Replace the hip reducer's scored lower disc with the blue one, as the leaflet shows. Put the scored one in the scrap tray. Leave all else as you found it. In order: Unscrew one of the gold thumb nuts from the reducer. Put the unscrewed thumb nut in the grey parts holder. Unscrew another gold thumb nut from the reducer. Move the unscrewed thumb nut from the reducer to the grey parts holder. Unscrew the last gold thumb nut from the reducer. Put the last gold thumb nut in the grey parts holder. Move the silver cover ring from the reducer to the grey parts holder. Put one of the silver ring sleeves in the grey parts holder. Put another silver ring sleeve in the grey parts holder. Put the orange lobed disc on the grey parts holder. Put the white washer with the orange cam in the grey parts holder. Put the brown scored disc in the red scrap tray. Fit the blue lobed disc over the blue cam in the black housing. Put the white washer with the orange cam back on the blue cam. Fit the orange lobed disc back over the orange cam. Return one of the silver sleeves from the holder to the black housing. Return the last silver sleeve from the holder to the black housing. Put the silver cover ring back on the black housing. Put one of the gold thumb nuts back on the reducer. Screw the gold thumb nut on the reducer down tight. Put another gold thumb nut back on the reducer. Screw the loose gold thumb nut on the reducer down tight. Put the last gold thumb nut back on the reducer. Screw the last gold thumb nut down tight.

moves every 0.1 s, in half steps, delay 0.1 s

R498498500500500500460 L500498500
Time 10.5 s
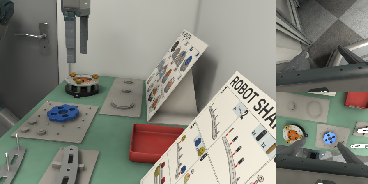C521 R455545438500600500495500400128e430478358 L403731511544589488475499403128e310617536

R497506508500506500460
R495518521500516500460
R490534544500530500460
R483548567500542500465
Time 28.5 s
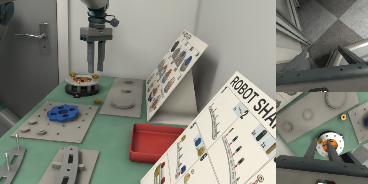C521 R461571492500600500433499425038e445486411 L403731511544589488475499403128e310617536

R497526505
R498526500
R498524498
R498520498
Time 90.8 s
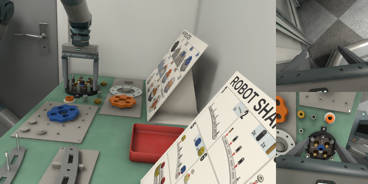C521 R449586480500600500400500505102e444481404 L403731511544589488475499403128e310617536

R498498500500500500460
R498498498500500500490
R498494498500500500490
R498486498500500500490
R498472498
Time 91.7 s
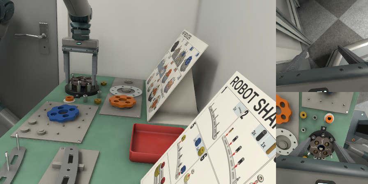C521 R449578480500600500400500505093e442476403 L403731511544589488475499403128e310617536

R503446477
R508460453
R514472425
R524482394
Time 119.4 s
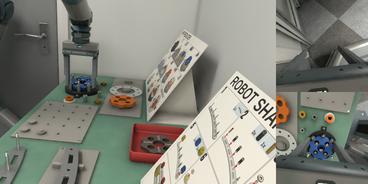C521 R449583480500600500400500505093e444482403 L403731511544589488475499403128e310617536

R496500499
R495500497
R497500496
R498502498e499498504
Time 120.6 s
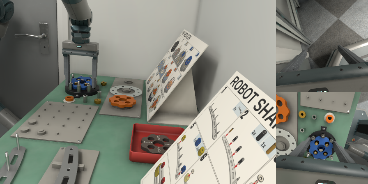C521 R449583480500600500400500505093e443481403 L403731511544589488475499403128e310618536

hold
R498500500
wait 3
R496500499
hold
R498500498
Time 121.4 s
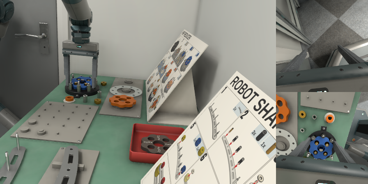C521 R449583480500600500400500505093e443481403 L403731511544589488475499403128e310617536

hold
hold
R498502500
hold
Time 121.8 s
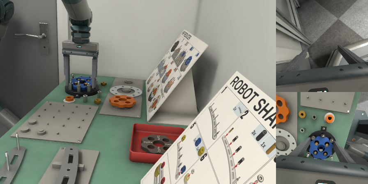C521 R449583480500600500400500505093e443481403 L403731511544589488475499403128e310618536

hold
R498498500500500500509
R498496500
hold
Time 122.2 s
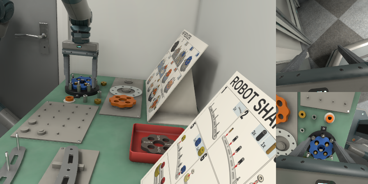C521 R449583480500600500400500505093e443481403 L403731511544589488475499403128e310618536

hold
R498496498500500500509
hold
hold
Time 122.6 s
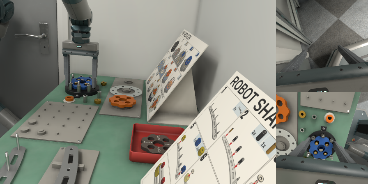C521 R449583480500600500400500505093e443481403 L403731511544589488475499403128e310618536

hold
hold
hold
R497498496
hold
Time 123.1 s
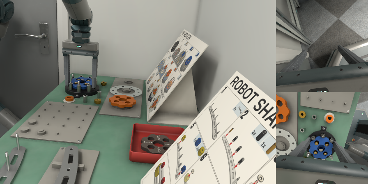C521 R449583480500600500400500505093e443481403 L403731511544589488475499403128e310617536

hold
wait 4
R500500498
R500502498
R498504498
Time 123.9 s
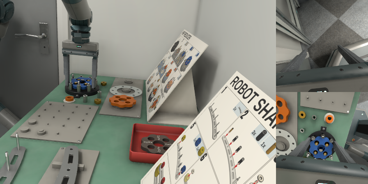C521 R449583480500600500400500505093e443481403 L403731511544589488475499403128e310617536

R498504498
hold
hold
hold
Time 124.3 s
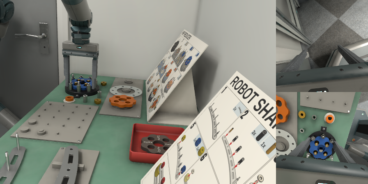C521 R449584480500600500400500505093e444481403 L403731511544589488475499403128e310618536

hold
R498502498
R498504498
R498504498
R498504498
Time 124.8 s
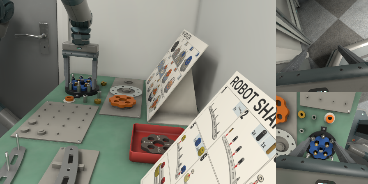C521 R449585480500600500400500505093e444482403 L403731511544589488475499403128e310618536

hold
R498502500
hold
R498502500500500498511
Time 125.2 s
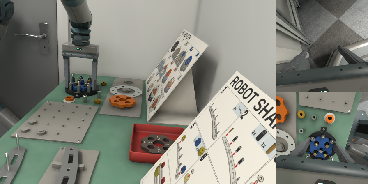C521 R449586480499600500400499505093e444482403 L403731511544589488475499403128e310617536

R498500498
hold
hold
R500498498
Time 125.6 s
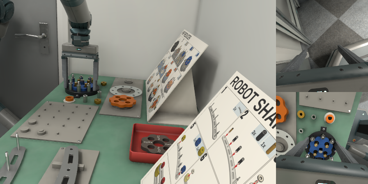C521 R449586480500600500400500505105e444482403 L403731511544589488475499403128e310617536

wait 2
R498486500
R498472500
R498456500
R498448498
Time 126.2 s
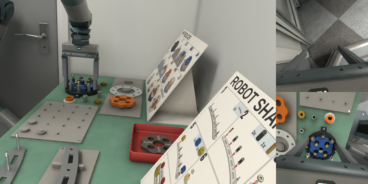C521 R449584480500600500400500505105e443480403 L403731511544589488475499403128e310618536

R498446498
R497446496
R494456487
R492466471
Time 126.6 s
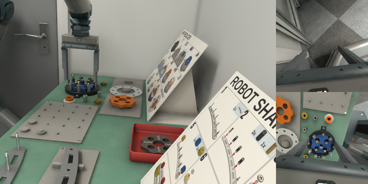C521 R449575480500600500400500505105e441476401 L403731511544589488475499403128e310618536

R486480443e488484445
R481492420500500500460e484484426
R476502402500500502460e481490410
R474512401500500502463
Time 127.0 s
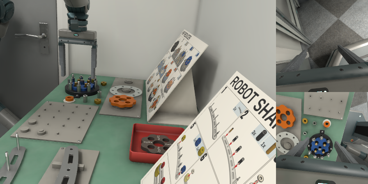C521 R447572471501600500400501505074e439473390 L403731511544589488475499403128e310618536

R478522414
R483532436
R489540463
R494542483
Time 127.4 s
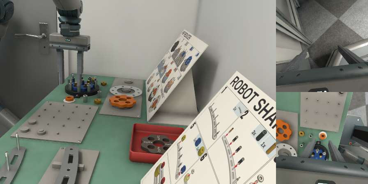C521 R444576457500600500400500505053e437475380 L403731511544589488475499403128e310618536

R497542494
R498536498
R498522500
hold
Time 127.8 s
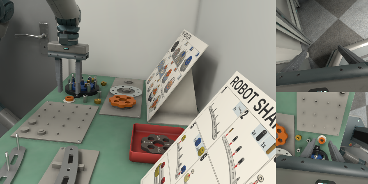C521 R444583456500600500400500505053e439479380 L403731511544589488475499403128e310618536

hold
R498500500
hold
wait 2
R498504500
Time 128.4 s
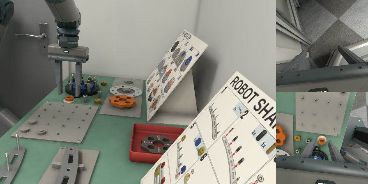C521 R443584456500600500400500505053e439479380 L403731511544589488475499403128e310617536

R498510500
R498522498
R500532498e507512509
R500530498e507514509
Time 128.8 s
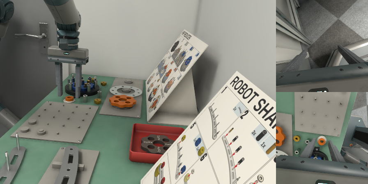C521 R443587456500600500400500505053e440481381 L403731511544589488475499403128e310617536

R498522500e507512507
R498512500
R498506500500498498500
hold
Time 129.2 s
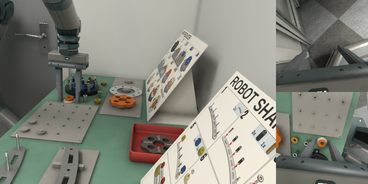C521 R443590456500600500400500505053e441482382 L403731511544589488475499403128e310617536

hold
R498498500
hold
R498498500500500500482
hold
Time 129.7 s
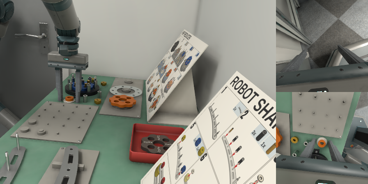C521 R443590456500600500400500504041e441482382 L403731511544589488475499403128e310617536

hold
hold
R498492500
R498484500500500500490
R498468500
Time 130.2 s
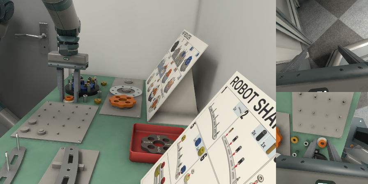C521 R443589456500600500400500504041e441482382 L403731511544589488475499403128e310617536

R498452498
R499434504
R502416514
R505416534
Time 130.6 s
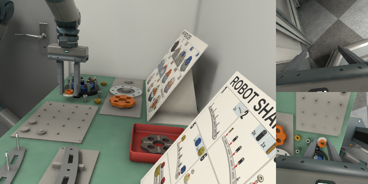C521 R444580457500600500400500505041e439477380 L403731511544589488475499403128e310617536

R508430557e494464543
R511454581e506478572
R518476604e515494595
R520494612e519508606
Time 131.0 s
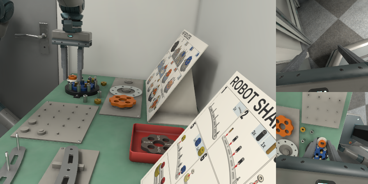C521 R446571468500600499400500504041e439472390 L403731511544589488475499403128e310617536

R517506609e518516602
R514512589
R509516565
R505514540
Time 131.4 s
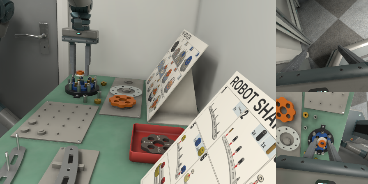C521 R449573484500600499400500504041e441475405 L403731511544589488475499403128e310617536

R503508520
hold
hold
hold
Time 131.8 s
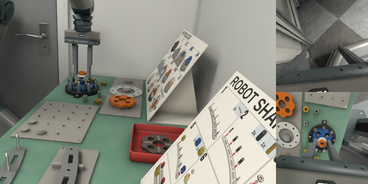C521 R449574487500600500400500504041e442476408 L403731511544589488475499403128e310617536

R498504498
R498512498
R498524498
R498530498502500500500
R498528498
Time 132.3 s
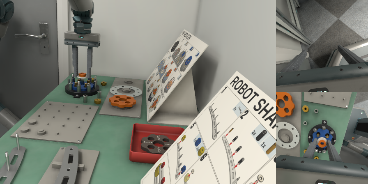C521 R449577487500600500400500505041e443478408 L403731511544589488475499403128e310617536

R498518498
R498508500
R498502500
hold
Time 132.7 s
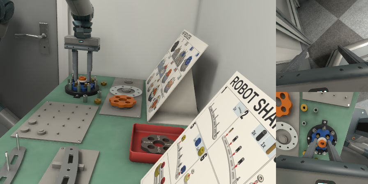C521 R449580487500600500400500504041e443480408 L403731511544589488475499403128e310617536

hold
R498504498
R498510498
R498518498
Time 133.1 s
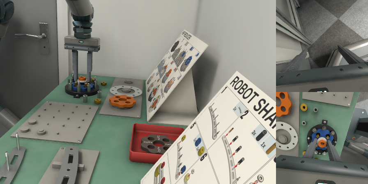C521 R449581487500600500400500504041e443480408 L403731511544589488475499403128e310617536

R498520498
R498516498
R498510498
hold
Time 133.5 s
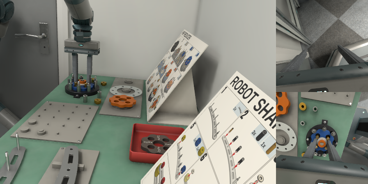C521 R449584487500600500400500505041e444482409 L403731511544589488475499403128e310617536

R498500498500500500511
hold
hold
hold
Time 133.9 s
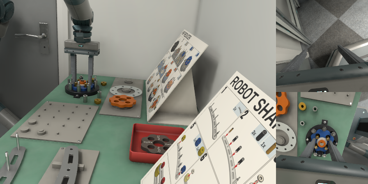C521 R449584486500600500400500505052e444482409 L403731511544589488475499403128e310617536

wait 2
R500488500
R500478500
R500464500
R498458498
R496454499
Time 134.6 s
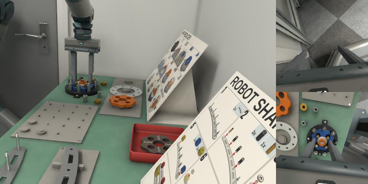C521 R449579487500600500400500505052e443480408 L403731511544589488475499403128e310617536

R497454496e489472495
R509460491
R524468481
R547478463
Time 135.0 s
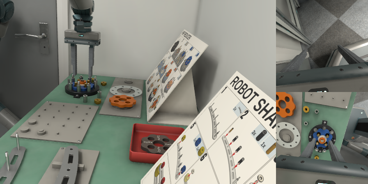C521 R450573486500600500400500505052e442476406 L403731511544589488475499403128e310617536

R571486446500500500540
R597494426500502500540
R617500413500502500540
R630508401500500500515
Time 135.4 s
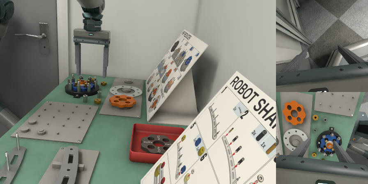C521 R465572476500600500400500505101e443479397 L403731511544589488475499403128e310617536

R633516399e509544446
R622530406498500498500e509544460
R604538421
R579542441
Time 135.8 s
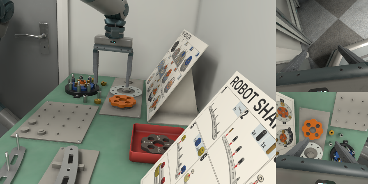C521 R485576460499600500400499505106e444486389 L403731511544589488475499403128e310617536

R555536458
R531524476500500498500
R514512488
hold
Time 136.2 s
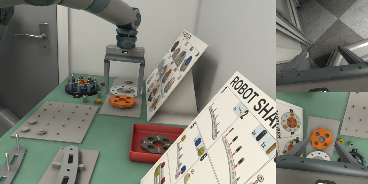C521 R492581455499600500400499505106e445491388 L403731511544589488475499403128e310617536

hold
R498498500
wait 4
R498498502
hold
